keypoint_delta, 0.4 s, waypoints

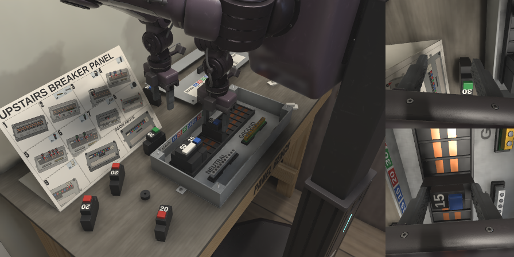R 64 678 815, 0 100 0, 81 0 -59, 57. L -99 628 866, 0 100 0, 68 0 -74, 59. Base. Camera 1572, -1 65 76, 100 1 0

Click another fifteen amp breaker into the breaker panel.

R501490501 L502500511501499500499499498 B500500500
